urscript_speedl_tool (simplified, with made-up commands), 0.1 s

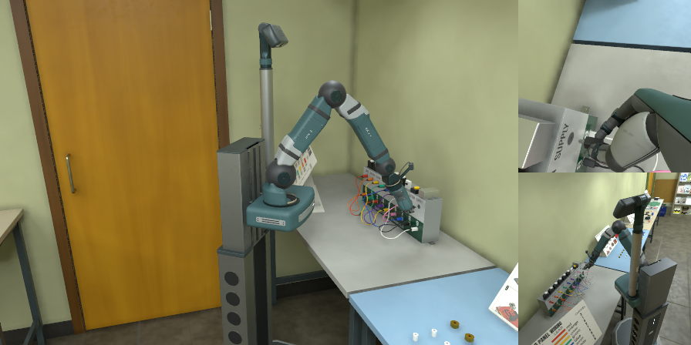R 596 658 1573, 49 60 63, 11 68 -73, 1, tips 16 35 124, 17 56 125, 7 46 63. Base. Camera 812, -1 30 95, 100 3 0

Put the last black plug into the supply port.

speedl(in_tool([0.020, 0.000, 0.022, 0.02, 0.16, 0.03]), a=5)
rq_move(255)
set_thumb([0.000, 0.000, 0.000])
set_index([0.000, 0.000, 0.000])
set_middle([0.000, 0.000, 0.000])
set_base([0.000, 0.000, 0.00])
